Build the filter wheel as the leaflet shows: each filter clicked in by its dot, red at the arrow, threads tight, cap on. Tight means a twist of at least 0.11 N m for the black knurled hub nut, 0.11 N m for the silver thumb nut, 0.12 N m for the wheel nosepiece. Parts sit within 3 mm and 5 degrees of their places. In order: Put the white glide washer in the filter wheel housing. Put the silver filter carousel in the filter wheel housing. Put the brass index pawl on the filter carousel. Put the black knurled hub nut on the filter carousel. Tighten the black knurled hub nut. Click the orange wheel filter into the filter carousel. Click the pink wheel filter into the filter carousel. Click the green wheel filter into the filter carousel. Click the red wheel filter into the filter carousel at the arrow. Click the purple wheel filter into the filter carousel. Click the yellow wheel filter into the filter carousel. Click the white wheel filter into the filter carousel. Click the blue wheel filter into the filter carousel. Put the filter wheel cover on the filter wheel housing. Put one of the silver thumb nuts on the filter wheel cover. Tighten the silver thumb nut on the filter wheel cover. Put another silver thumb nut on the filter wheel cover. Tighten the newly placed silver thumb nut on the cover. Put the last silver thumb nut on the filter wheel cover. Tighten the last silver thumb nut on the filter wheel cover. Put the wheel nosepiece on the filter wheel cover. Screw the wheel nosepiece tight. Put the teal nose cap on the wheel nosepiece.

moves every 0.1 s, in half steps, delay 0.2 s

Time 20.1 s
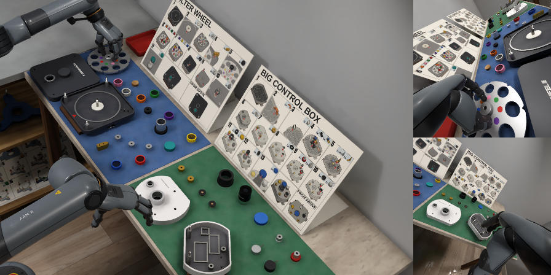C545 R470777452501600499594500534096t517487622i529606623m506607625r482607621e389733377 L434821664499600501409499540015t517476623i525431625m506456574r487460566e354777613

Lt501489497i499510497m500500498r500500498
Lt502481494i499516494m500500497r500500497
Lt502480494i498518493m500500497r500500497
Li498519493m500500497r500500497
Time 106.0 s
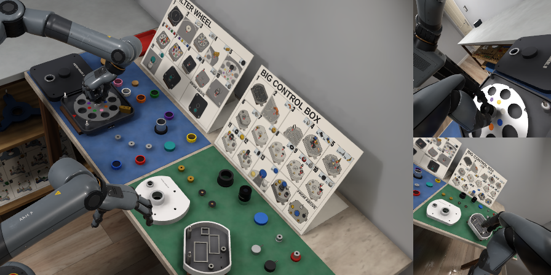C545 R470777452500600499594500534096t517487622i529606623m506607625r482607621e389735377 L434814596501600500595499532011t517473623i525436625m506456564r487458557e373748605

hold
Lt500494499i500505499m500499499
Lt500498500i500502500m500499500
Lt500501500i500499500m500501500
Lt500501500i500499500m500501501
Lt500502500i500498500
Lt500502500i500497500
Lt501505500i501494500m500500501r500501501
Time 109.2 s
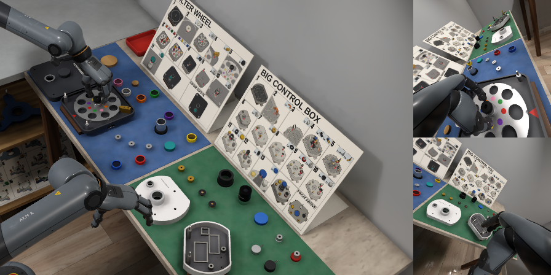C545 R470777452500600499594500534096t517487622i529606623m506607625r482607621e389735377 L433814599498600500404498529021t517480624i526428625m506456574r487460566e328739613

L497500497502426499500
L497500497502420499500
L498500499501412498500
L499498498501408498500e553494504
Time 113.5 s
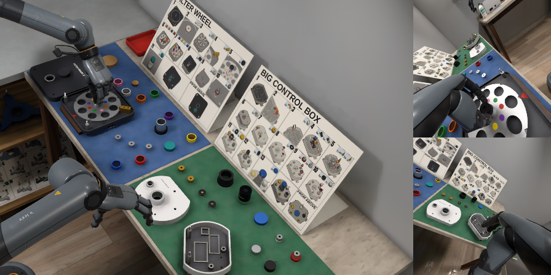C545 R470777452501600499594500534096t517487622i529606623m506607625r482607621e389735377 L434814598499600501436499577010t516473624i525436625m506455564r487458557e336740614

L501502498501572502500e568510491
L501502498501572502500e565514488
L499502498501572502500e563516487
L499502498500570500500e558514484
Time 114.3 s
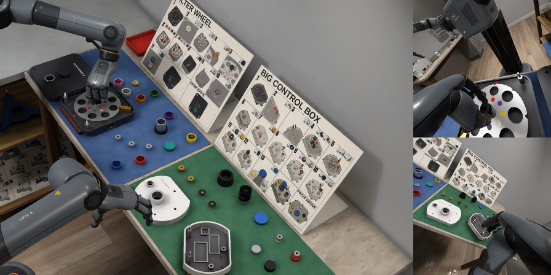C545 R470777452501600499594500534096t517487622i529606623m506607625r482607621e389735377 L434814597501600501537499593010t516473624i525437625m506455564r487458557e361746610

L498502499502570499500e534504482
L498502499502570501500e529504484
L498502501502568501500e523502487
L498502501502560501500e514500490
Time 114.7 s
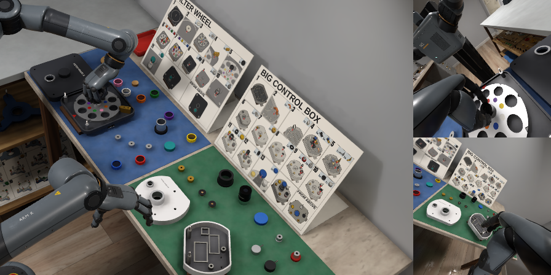C545 R470777452501600499594500534096t517487622i529606623m506607625r482607621e389735377 L434814597501600500579499562011t516473624i525437625m506455564r487458557e370747606

L498502501502546499500
L498500501502532499500
L500500500502518499500
hold
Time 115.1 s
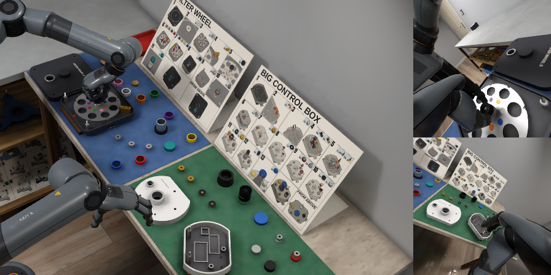C545 R470777451500600499594500534096t517487622i529606623m506607625r482607621e389735377 L433815596501600500597499526011t516473624i525437625m506455564r487458557e373747604

L500502500500502500500
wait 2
Lt501496499i500504499
Lt500499500i500501500
Lt500501500i500499500
Lt500502500i500499500
Lt500502500i500498500
Lt500503500i500497500
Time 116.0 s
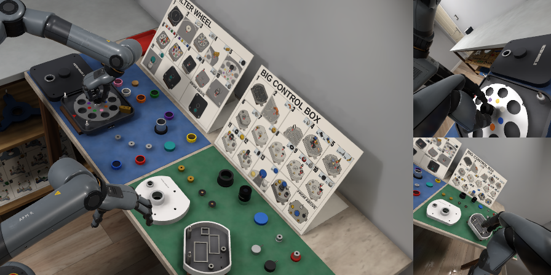C545 R470777451501600499594500534096t517487622i529606623m506607625r482607621e389735377 L433815596501600500598499520012t516474624i525436625m506455564r487458557e374747604

Lt500505500i500493500m500501504r500501503
Lt500504500m500500506r500501505
Lm500500506r500502506
Lm500500506r500501506
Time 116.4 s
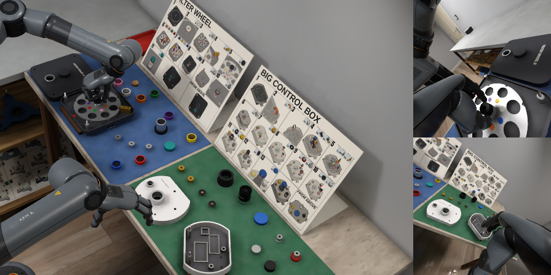C545 R470777452500600499594500534096t517487622i529606623m506607625r482607621e389735377 L433815596501600500598499520018t516478624i525432625m506456565r487458558e374747604

Lt501500500m500500505
Lr500500503
L500498500500494500500m500500502
L500498500500484500500
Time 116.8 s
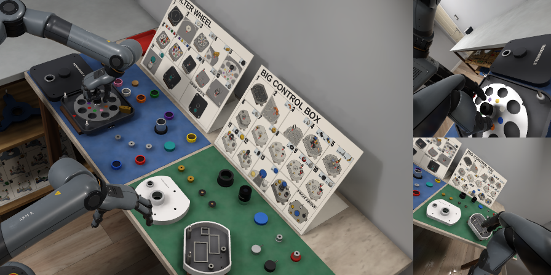C545 R470777452501600499594500534096t517487622i529606623m506607625r482607621e389735377 L433815596501600500598499520022t516480624i526428625m506456573r487460565e374747604

L498500501500470500500
L501500502500452500500
L502500501500436500500e486496508
L502498501500424500500e477492513
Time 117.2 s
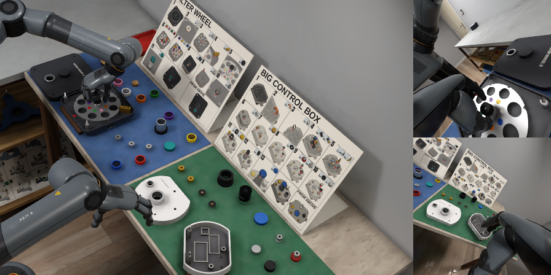C545 R470777451500600499594500534096t517487622i529606623m506607625r482607621e389735377 L433815596501600500595499532021t517480624i526428625m506456575r487460567e373748604

L502498501500416500500e463492517
L501500502499414498500e454494521
L501498502499414498500e444490524
L501498502499412498500e436488524
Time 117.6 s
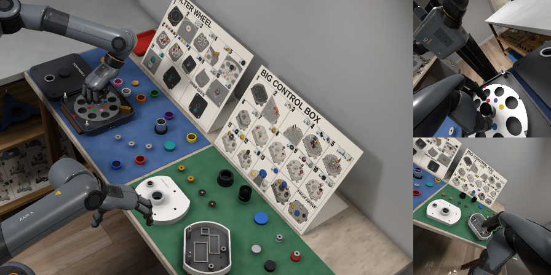C545 R470777451500600499594500534096t517487622i529606623m506607625r482607621e389735377 L434815597500600501564499577021t517480624i526428625m506456575r487460567e368747607

L501500502498412499500e431486521
L501500504498412499500e426484519
L501498504500414500500e425482515
L497500505500412500500e422482509
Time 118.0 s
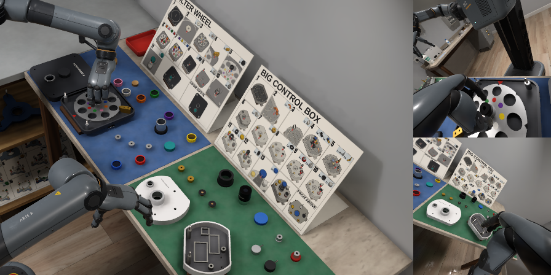C545 R470777452500600499594500534096t517487622i529606623m506607625r482607621e389736377 L434815597500600502503498600021t517480624i526428625m506456575r487460567e355744612

L497500503499412498500e420482504
L497500503501412498500
L499500502501418498500
L498500501501424498500
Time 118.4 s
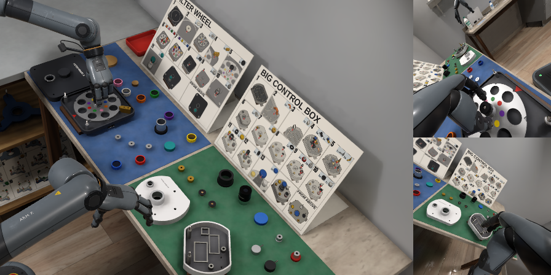C545 R470777452500600499594500534096t517487622i529606623m506607625r482607621e389735377 L434815599498600501441498581021t517480624i526428625m506456575r487460567e339740613

L500500500501428498500
L499500498499432498500
L498500499499434498500
L498500499502432499500
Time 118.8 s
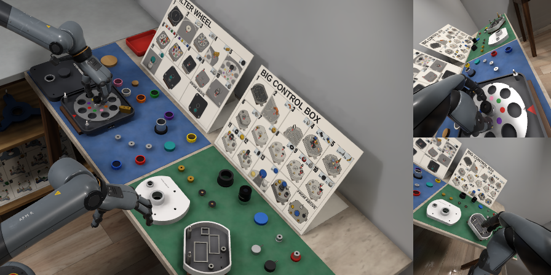C545 R470777452500600499594500534096t517487622i529606623m506607625r482607621e389735377 L433815599498600501406498534021t517480624i526428625m506456575r487460567e327739613

L497500497502426499500
L497500497501422498500
L497498497499418498500e530496502
L498498499499414498500
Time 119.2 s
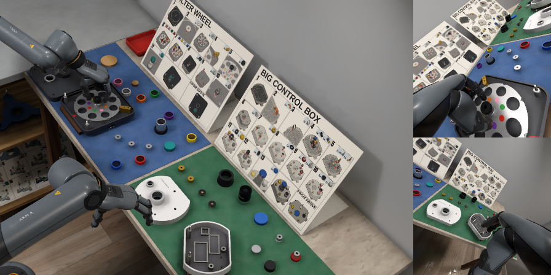C545 R470777452500600499594500534096t517487622i529606623m506607625r482607621e389735377 L433815599498600500402498483021t517480624i526428625m506456575r487460567e324741613

L498500499502412499500
L498502499501416502500
L499502498501426502500e573490494
L501500496501438502500e564488490
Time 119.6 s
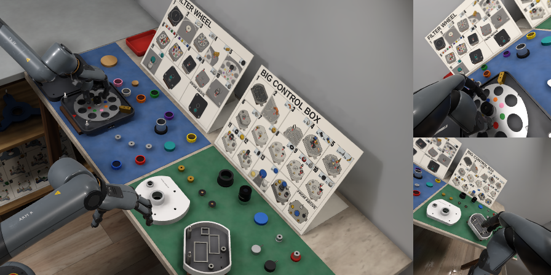C545 R470777452501600499594500534096t517487622i529606623m506607625r482607621e389735377 L432814598500600499431499428021t517480624i526428625m506456575r487460567e333740614

L499500496501454502500
L499498498501470502500
hold
L499500502500496500500
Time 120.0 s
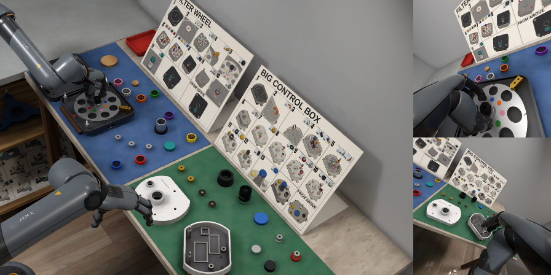C545 R470777451500600499594500534096t517487622i529606623m506607625r482607621e389735377 L432815598500600499471499404021t517480624i526428625m506456575r487460567e345738612

hold
hold
Lt500496500i500505500
Lt500490500i500506500
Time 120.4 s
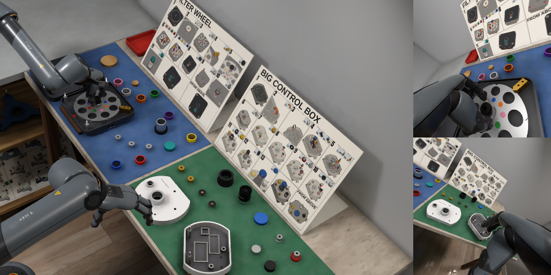C545 R470777452501600499594500534096t517487622i529606623m506607625r482607621e389735377 L432814598500600499477499403021t517480624i526428625m506456575r487460567e347738612

Lt500495500i500506500
Lt500495500i500507500
L500500500t500498499i500504499
Lt500494498i499506498m500500497r500500498
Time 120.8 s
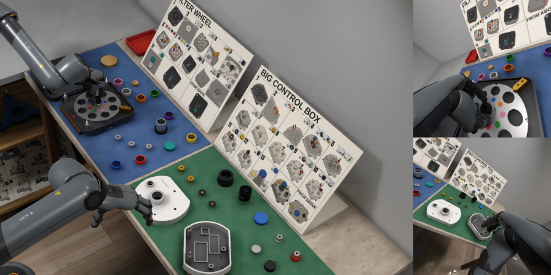C545 R470777451501600499594500534096t517487622i529606623m506607625r482607621e389735377 L432814598500600499477499403013t517474624i525434625m506456575r487460567e347738612

L500502500500502500500r500500497
L500500500500510500500t501492498i500507498m500500497r500500497
L500500500500522500500m500500497r500500497
L501500502500536500500t501492499m500500497r500500497
L501500502500548500500i499507498m500500497r500500497
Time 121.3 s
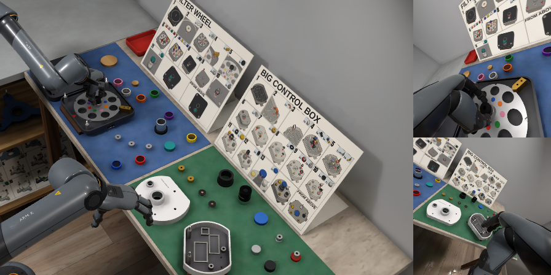C545 R470777452500600499594500534096t517487622i529606623m506607625r482607621e389735377 L432815598500600499474499403011t517473623i525436625m506456572r487460564e346738612

L502498501500560500500m500500497r500500497
L502500501500568500500t501492498i499508498m500500497r500500497
L502500501499570498500m500500497r500499498
L502500501499570498500
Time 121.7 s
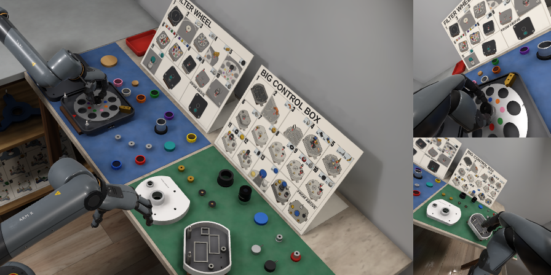C545 R470777451500600499594500534096t517487622i529606623m506607625r482607621e389735377 L432815598499600499443499418011t516473624i525436625m506456568r487460560e337740613

L502500501500572500500m500499498r500499499
L502500499498570501500
L502502499498570501500e482492495
L502502499498570501500m500500499r500499499e495488495
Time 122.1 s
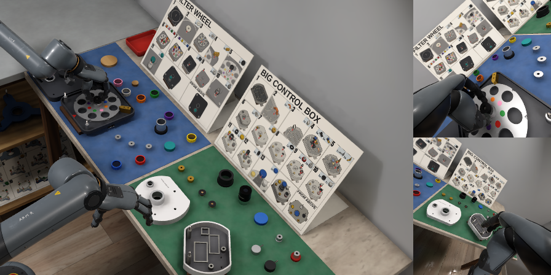C545 R470777452500600499594500534096t517487622i529606623m506607625r482607621e389735377 L433815598498600500409499458010t516473623i525436625m506456565r487459558e326741613

L500500500500570500500
L500500500500568500500
L500500500500568500500
L502500499500568500500
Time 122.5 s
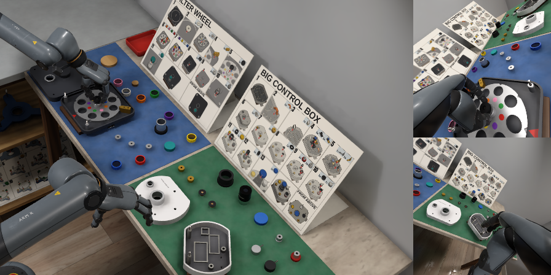C545 R470777451501600499594500534096t517487622i529606623m506607625r482607621e389735377 L433815599498600500400498509010t516472623i525436625m506455564r487458557e325739613

L501500498501570502500
L501500498501572502500
L501502498500572500500
L501500496498572501500
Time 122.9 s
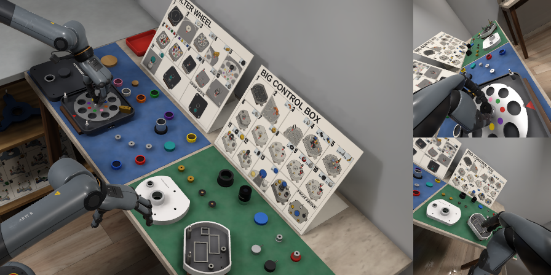C545 R470777451501600499594500534096t517487622i529606623m506607625r482607621e389735377 L434815598499600501418499557010t517472623i525436625m506455563r487458557e332739613

L501500496499574502500e568510498
L501502498501572502500e569510493
L499502498501572502500e564512490
L497500497501572502500e563516489
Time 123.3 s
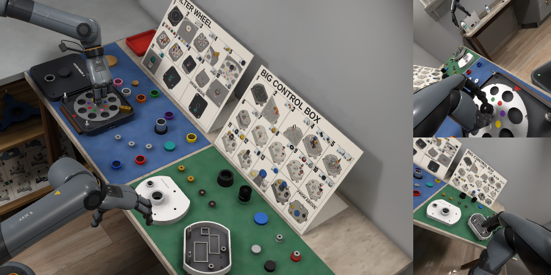C545 R470777452501600499594500534096t517487622i529606623m506607625r482607621e389735377 L434815598500600501459499591011t517473623i525436625m506455563r487458557e344741613

L497502497501572502500e562514485
L498502499502572501500e557514482
L497500497502572501500e555512481
L495500497502572501500e551510482
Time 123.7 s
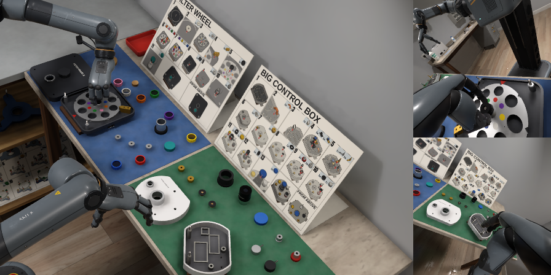C545 R470777452501600499594500534096t517487622i529606623m506607625r482607621e389735377 L434815597501600500511500599011t517473623i525436625m506455563r487458557e357744611

L498500499502572501500e547508481
L498502499502572501500e542506480
L498500499502572501500e534504482
L498500499502572501500e529504484
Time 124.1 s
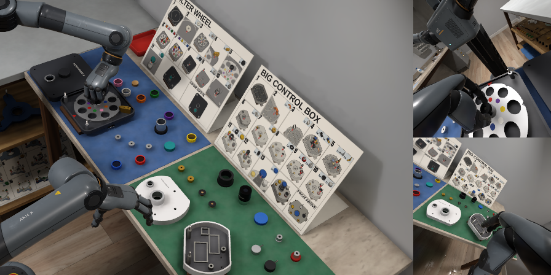C545 R470777452501600499594500534096t517487622i529606623m506607625r482607621e389735377 L434815597502600500560499580011t517473623i525436625m506455563r487458557e367746607

L498502501502564501500e520502488
L498500501504554501500e512500492
L498500501504540501500e507498496
L498500501502526501500
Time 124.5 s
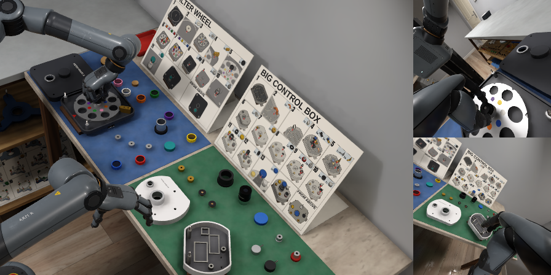C545 R470777452500600499594500534096t517487622i529606623m506607625r482607621e389735377 L434815596502600499591499541011t517473623i525436625m506455563r487458557e373747604

L500500500502514501500
hold
hold
Lt501496500i500505499
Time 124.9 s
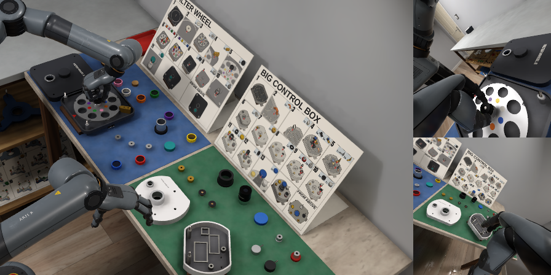C545 R470777452500600499594500534096t517487622i529606623m506607625r482607621e389735377 L433815596501600500598499521011t517473623i525436625m506455563r487458557e374746603

Lt500499500i500501500
Lt500501500i500499500
Lt500502500i500499500
Lt500502500i500498500
Lt500503500i500498500
Lt500505500i501493500m500501504r500501503
Lt500504500i500495500m500501507r500501505
Lm500501507r500501505
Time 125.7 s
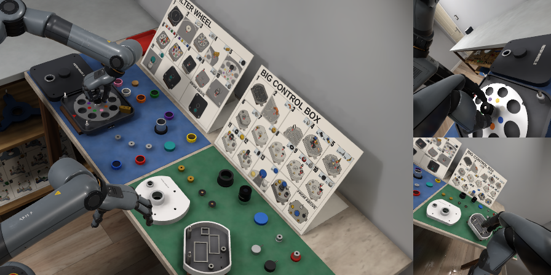C545 R470777451501600499594500534096t517487622i529606623m506607625r482607621e389735377 L434815596501600500598499520015t517476624i525433625m506455563r487458557e374746603

Lm500500506r500501506
Lm500500504r500501505
Lm500500503
L500500500500494500500
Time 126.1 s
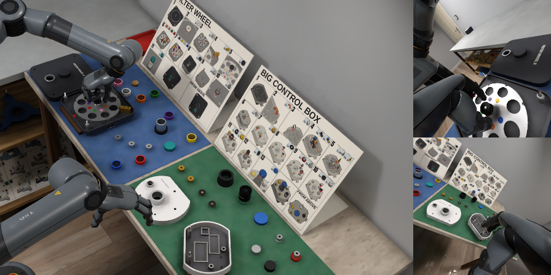C545 R470777451501600499594500534096t517487622i529606623m506607625r482607621e389735377 L434815596501600500598499520020t517479624i526428625m506456571r487459563e374746603

L500500500500484500500r500500501
L501500502500470500500
L502500501500452500500
L503498503499436498500e486498508
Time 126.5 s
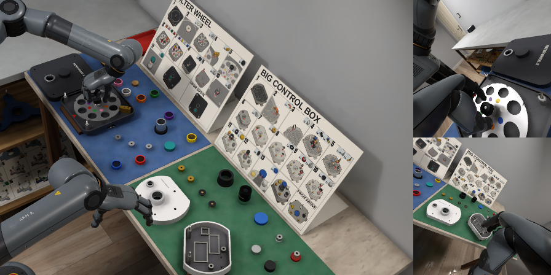C545 R470777451500600499594500534096t517487622i529606623m506607625r482607621e389735377 L434815596501600501597499526021t517479624i526428625m506457574r487460566e374747604

L501498502499424498500m500500501e475494513
L501498502498416501500e464494518
L501498502498412501500e456492523
L501500502500412500500e444488524
